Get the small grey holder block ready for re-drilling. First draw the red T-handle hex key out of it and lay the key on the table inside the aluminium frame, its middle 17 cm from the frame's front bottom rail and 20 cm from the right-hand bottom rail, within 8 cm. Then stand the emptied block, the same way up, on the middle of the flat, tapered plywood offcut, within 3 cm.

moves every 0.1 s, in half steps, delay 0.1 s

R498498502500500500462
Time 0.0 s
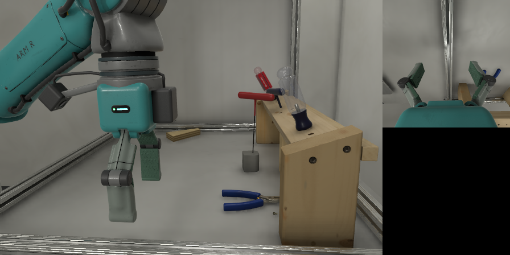C512 R483539331500600500512500599096

R503496509500498498500
R507494519501498494500
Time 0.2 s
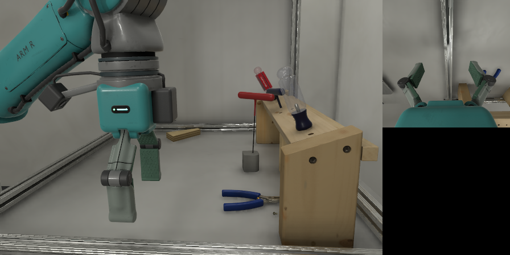C512 R483539331500600500512500599096

R516492541500494488500
R528490563501490482500
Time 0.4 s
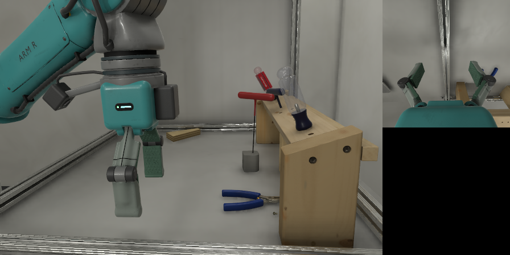C512 R485539334503600500511499599095

R536490579502490478500
R539488585502488476500
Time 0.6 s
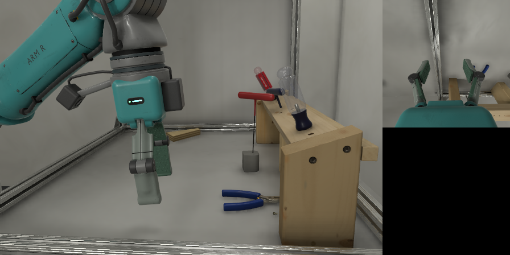C512 R488538342510599501507498600065

R540486590502486474500
R540486590502486474500
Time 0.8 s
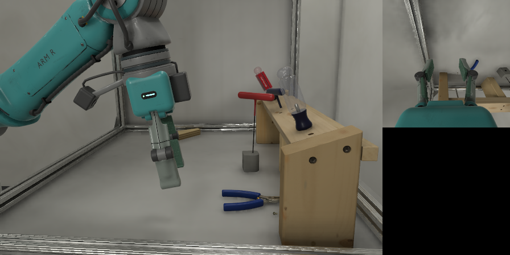C512 R493537352519598502502497600058

R540486590502488474500
R538488589504488474500
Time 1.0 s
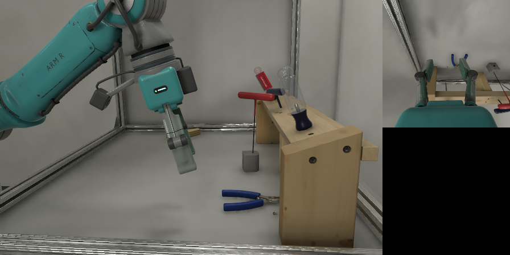C512 R497535361529596504496497600058

R538486589502486474500
R540486590502486474500
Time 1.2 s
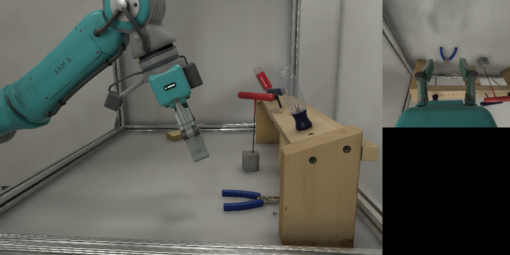C512 R502534371537593507491496600058

R540486590502488474500
R539486587502488474500
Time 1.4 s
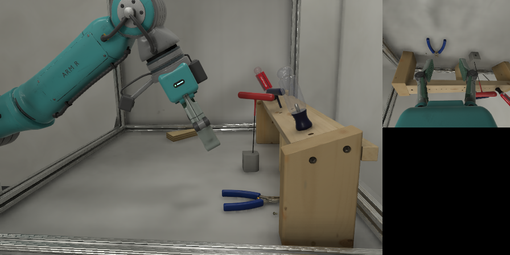C512 R506533381546589509486497599058

R539486585502486474500
R537486583504486476500
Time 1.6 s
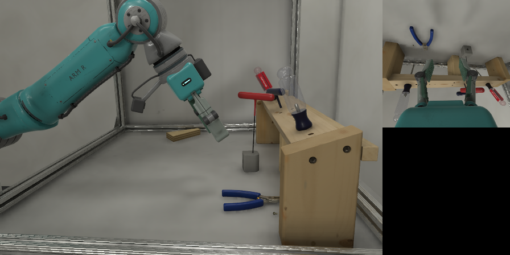C512 R511532391553584512481498598058

R531488574504490478500
R525490561501492482500
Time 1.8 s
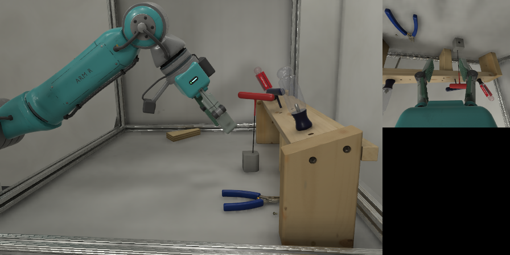C512 R515530400559579516476498597058

R517492543500494486500
R512494526502496490500
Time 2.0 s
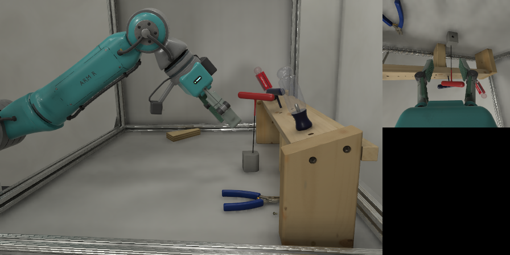C512 R518530406564575517474500596058

R504496513
hold
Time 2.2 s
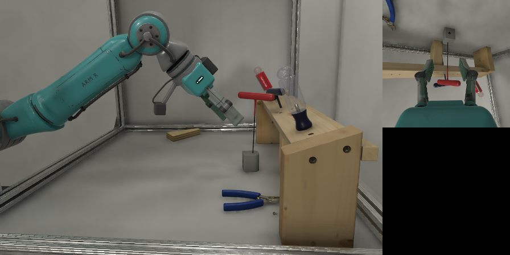C512 R519529409565573519473500596058

R498496500
hold
hold
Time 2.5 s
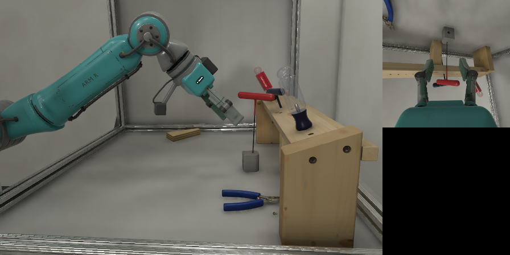C512 R519529409566573519472500596058

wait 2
R496496497
hold
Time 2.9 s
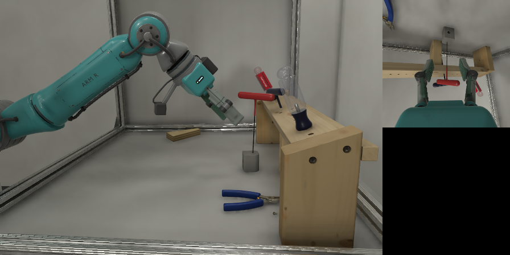C512 R519529409565573519472500596058

R498496500
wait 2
R502498500501498494466
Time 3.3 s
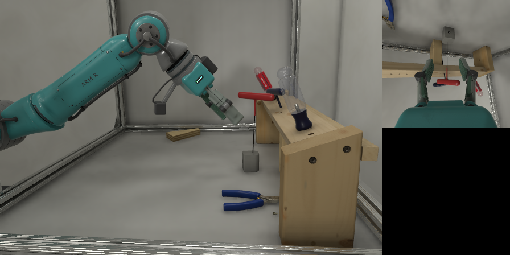C512 R519529409566573519472500596058

R506496503504498486500
R511498506508500477500
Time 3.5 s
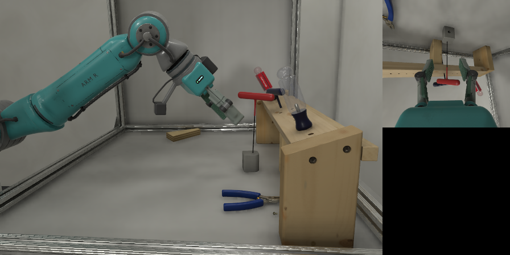C512 R519529409567572519472500596058

R517498507511500469500
R519496507512500465500
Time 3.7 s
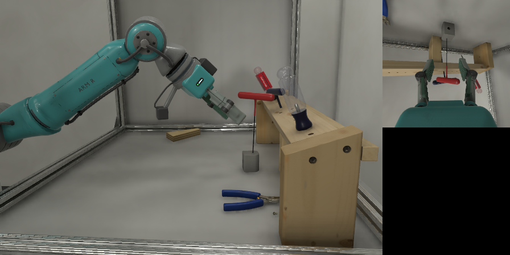C512 R520529409572566521472500596051

R519496507510500463500
R521494509510500463500
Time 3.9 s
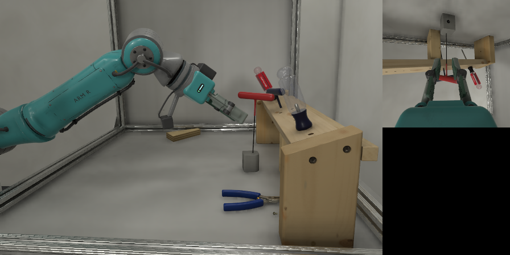C512 R523529410579556524472499596024

R521496509512500465500
R521496507511500471500
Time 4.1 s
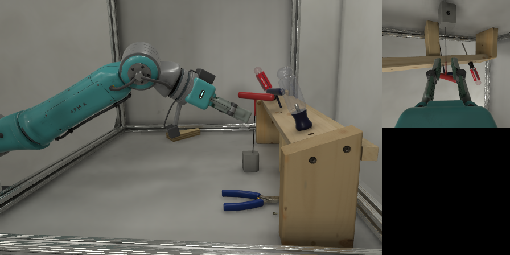C512 R525529411586544526471499596024

R521496507508502477500
R519496507505500485500
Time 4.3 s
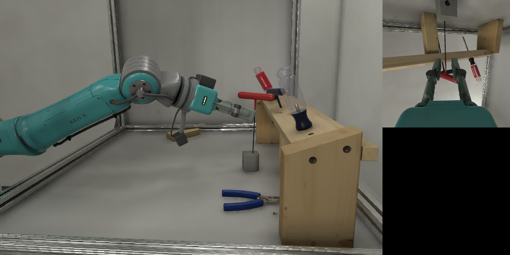C512 R528529412590533528471498596024

R515498507501500492500
R508494501501500496500
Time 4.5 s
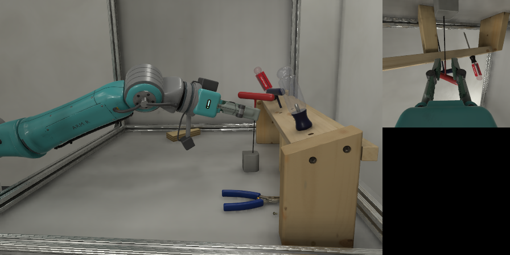C512 R530529413592528528471498596024

hold
R498498500
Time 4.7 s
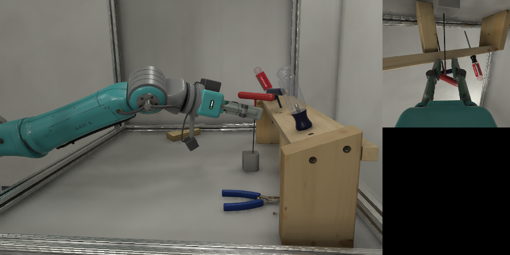C512 R531529413592526528471498596024

hold
hold
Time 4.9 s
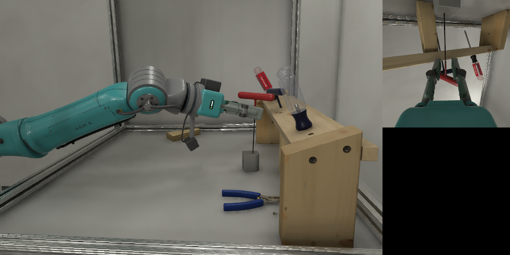C512 R531529413592526528471498596024

hold
R498496502
hold
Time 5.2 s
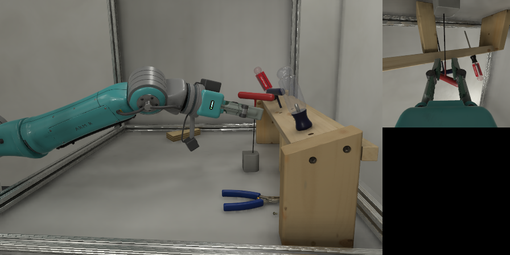C512 R531529413592526528471498596024

hold
hold
R498496500500500500476
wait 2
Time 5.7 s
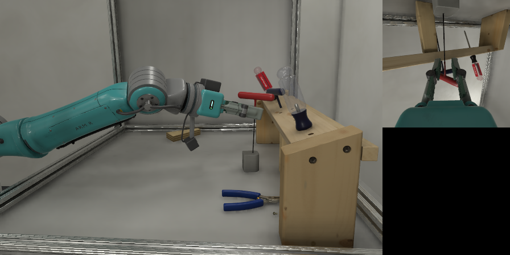C512 R531529413592526528471498596024

R498498500
hold
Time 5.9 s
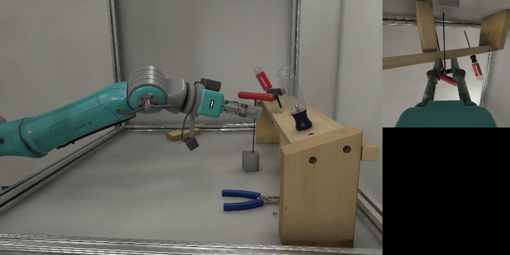C512 R531529413592526528471498596016

hold
hold
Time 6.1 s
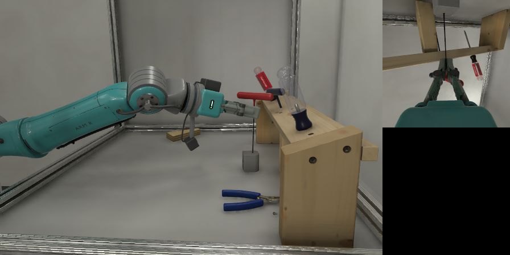C512 R531529413592526528471498596002

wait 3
R498492500
R498484500
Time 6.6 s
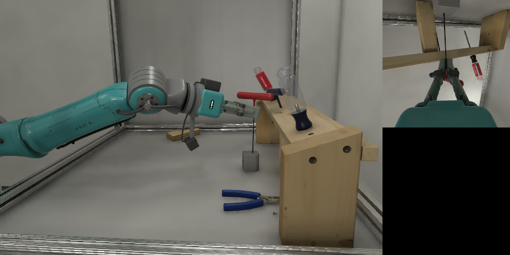C512 R531529413592526528471498596001

R498468500
R498460500
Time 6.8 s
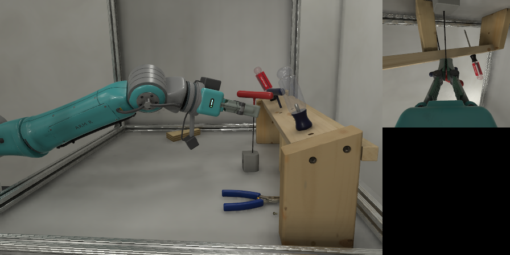C512 R531527413592526528471498596001

R498454500
R500456500
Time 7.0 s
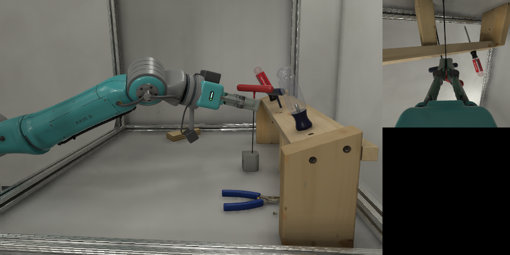C512 R531523413592526528471498596001

R500466500
R498478500
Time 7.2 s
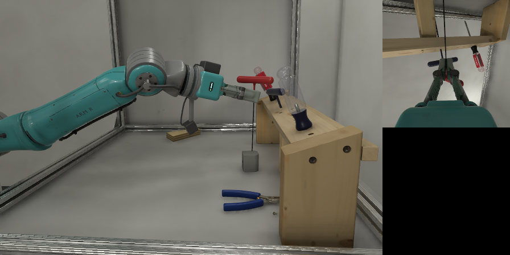C512 R531519413592526528471498596001

R498488500500500498500
hold
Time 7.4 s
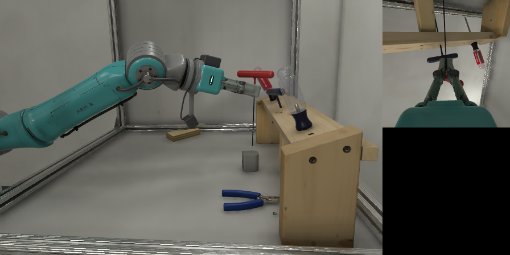C512 R532516413592526528471498596001

hold
hold
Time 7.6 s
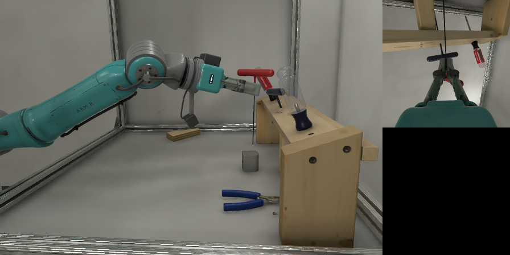C512 R532516413593525528471498596001

R488502496499500504500
R475506492498502510500
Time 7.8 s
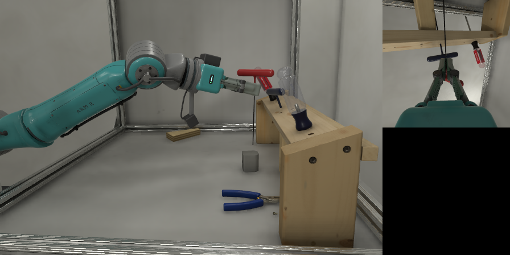C512 R531516413592526528471498596001

R456512483495504519500
R441516478494504527500
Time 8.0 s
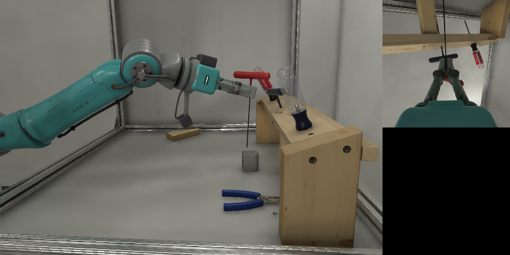C512 R528518412591531527472498596001

R431522475493504531500
R428524472493506533500
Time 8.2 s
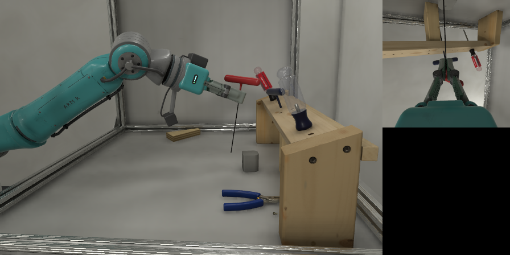C512 R521520409588541524474498597001

R426524470492506535500
R424526469494506538500
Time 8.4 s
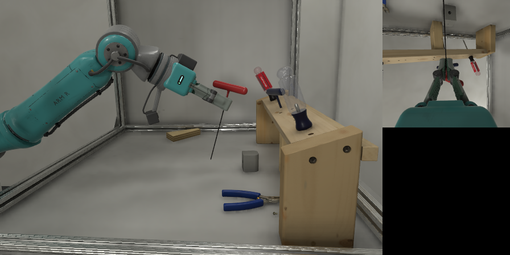C512 R513523406583552521477497597001

R424524471494506536500
R424524471492506535500
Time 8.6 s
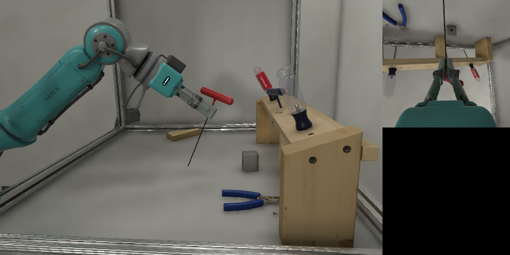C512 R505526402575563518480497598001

R424524471492506537500
R424524471492506537500
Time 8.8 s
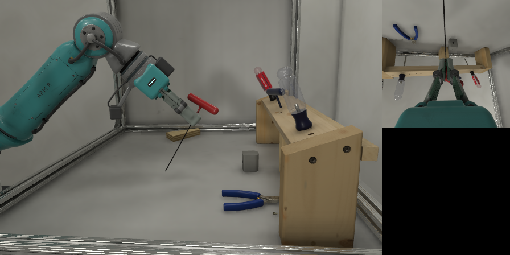C512 R497529399567573514482497598001

R424524471492504535500
R426526472492504535500
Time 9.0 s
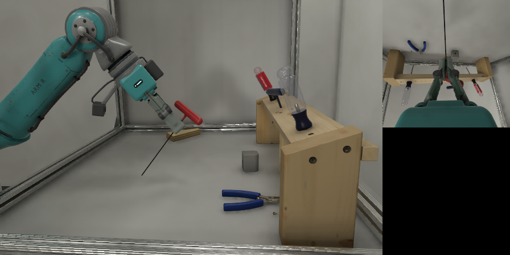C512 R488532396557581510485498599001

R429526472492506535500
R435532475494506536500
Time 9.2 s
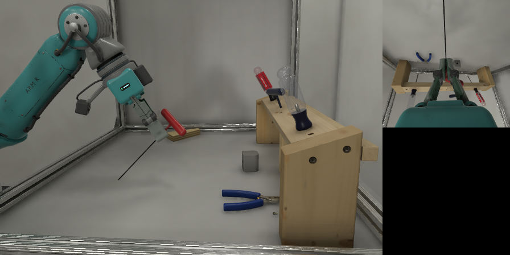C512 R481535393547588507487499599001

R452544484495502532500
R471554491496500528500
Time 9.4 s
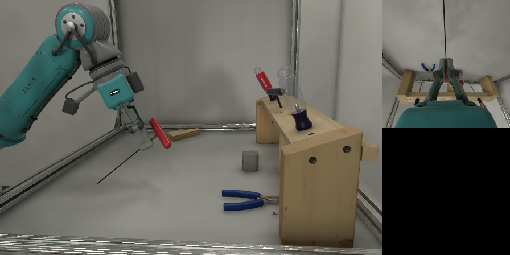C512 R474539390536593505489499599001

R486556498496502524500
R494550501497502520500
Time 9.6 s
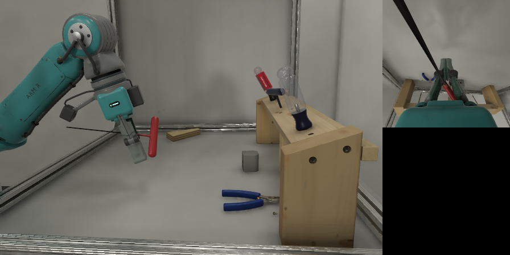C512 R472545390526596503489500599000

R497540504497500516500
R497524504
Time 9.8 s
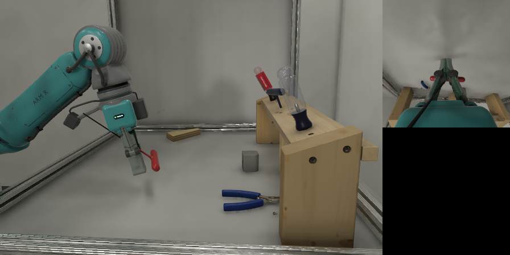C512 R472551390520598502490500599000

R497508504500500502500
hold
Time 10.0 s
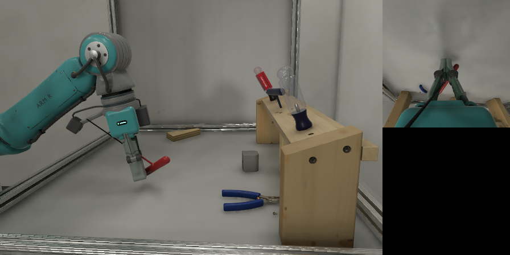C512 R471553390517598502489500599000

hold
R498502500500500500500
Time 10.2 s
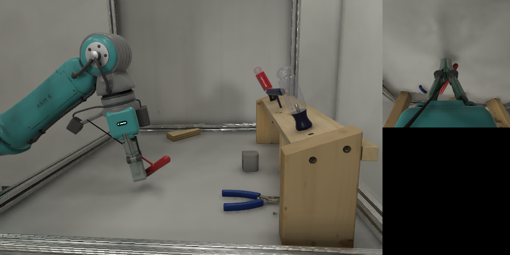C512 R471553390517598502489500599000

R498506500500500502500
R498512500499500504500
